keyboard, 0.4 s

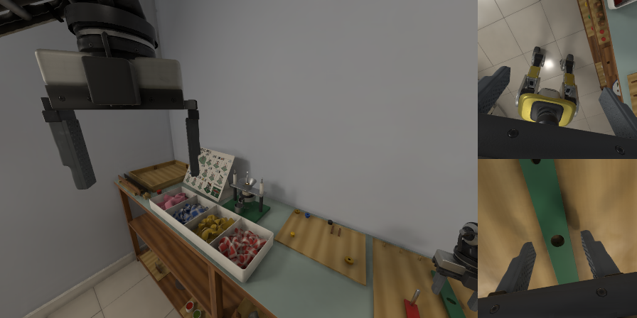R 614 512 316, 0 100 0, 80 0 -60, 56. L -118 74 185, 0 100 0, 96 0 29, 110. Base. Camera 1389, 0 30 95, 100 0 0

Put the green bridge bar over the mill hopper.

R> f14
